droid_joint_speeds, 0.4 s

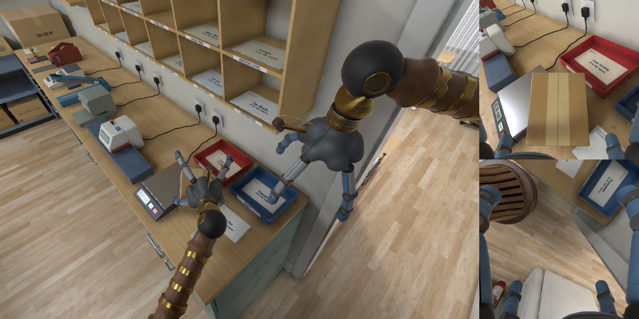R joints 55 90 -71 137 100 -96 139, 476 -163 457, 6 11 -99, 56 -83 -5, 195, tips 0 -110 179, 109 0 179, 0 109 179, -109 0 179. L joints -45 -7 19 120 -45 -61 166, 689 157 203, 90 27 -35, 42 -79 46, 195, tips 0 133 162, 133 0 164, 0 -133 164, -132 0 165. Torso joints 511. Camera 115 -1 896, 69 1 -72, 2 -100 0

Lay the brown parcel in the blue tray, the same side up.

[0.00, 0.00, 0.00, 0.01, 0.00, 0.00, 0.01, 0.00, 0.000, 0.000, 0.000, 0.000, 0.000, 0.000, 0.000, 0.000, 0.000, 0.000, 0.000, 0.000, 0.12, 0.13, 0.12, -0.28, 0.12, 0.29, -0.08, 0.00, 0.000, -0.027, 0.020, -0.033, 0.000, 0.022, 0.000, 0.033, 0.022, 0.033, 0.000, 0.023, 0.000]
